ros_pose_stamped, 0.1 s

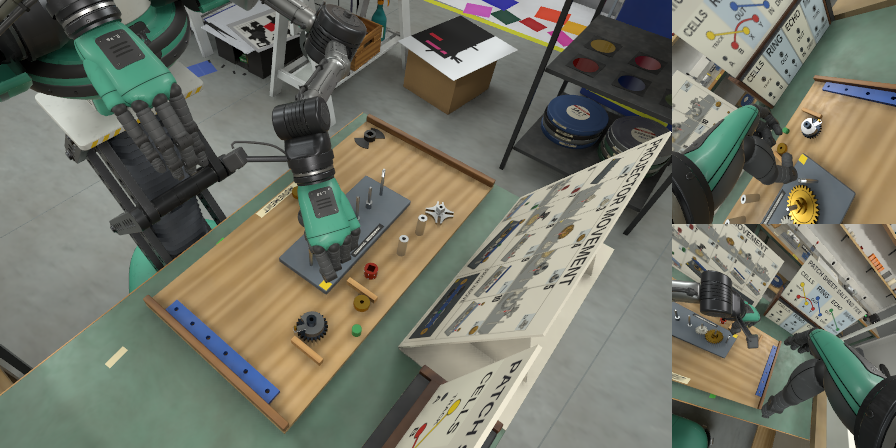R 418 -106 325, 0 0 -100, 100 0 0, 96, tips 15 -12 123, 21 106 124, 4 106 125, -13 107 122, -28 104 102. L 580 -9 108, 3 -3 -100, -91 41 -4, 19, tips 17 -24 106, 17 -70 107, 7 -44 74, -10 -40 66, -21 -39 59. Base. Camera 875 -282 724, -43 44 -79, 71 70 1
right_pose: {position: {x: 0.4175, y: -0.1062, z: 0.3246}, orientation: {x: 0.707, y: 0.707, z: -0.001, w: 0.001}}
right_gripper: {position: 0.0960}
right_thumb: {thumb_x: 0.0149, thumb_y: -0.0120, thumb_z: 0.1231}
right_index: {index_x: 0.0211, index_y: 0.1056, index_z: 0.1242}
right_middle: {middle_x: 0.0039, middle_y: 0.1062, middle_z: 0.1253}
right_ring: {ring_x: -0.0125, ring_y: 0.1067, ring_z: 0.1216}
right_little: {little_x: -0.0282, little_y: 0.1043, little_z: 0.1022}
left_pose: {position: {x: 0.5799, y: -0.0087, z: 0.1081}, orientation: {x: -0.542, y: 0.840, z: -0.020, w: 0.007}}
left_gripper: {position: 0.0187}
left_thumb: {thumb_x: 0.0167, thumb_y: -0.0236, thumb_z: 0.1064}
left_index: {index_x: 0.0169, index_y: -0.0704, index_z: 0.1074}
left_middle: {middle_x: 0.0065, middle_y: -0.0441, middle_z: 0.0737}
left_ring: {ring_x: -0.0100, ring_y: -0.0405, ring_z: 0.0663}
left_little: {little_x: -0.0211, little_y: -0.0386, little_z: 0.0594}
base: {forward: 0.0000, left: 0.0000, turn_left: 0.000}

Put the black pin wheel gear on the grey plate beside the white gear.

right_pose: {position: {x: 0.4176, y: -0.1062, z: 0.3247}, orientation: {x: 0.707, y: 0.707, z: -0.001, w: 0.000}}
left_pose: {position: {x: 0.5950, y: -0.0284, z: 0.0996}, orientation: {x: -0.467, y: 0.884, z: -0.022, w: 0.007}}
left_gripper: {position: 0.0176}
left_thumb: {thumb_x: 0.0170, thumb_y: -0.0237, thumb_z: 0.1063}
left_index: {index_x: 0.0173, index_y: -0.0669, index_z: 0.1074}
left_middle: {middle_x: 0.0065, middle_y: -0.0440, middle_z: 0.0733}
left_ring: {ring_x: -0.0101, ring_y: -0.0404, ring_z: 0.0658}
left_little: {little_x: -0.0208, little_y: -0.0386, little_z: 0.0595}
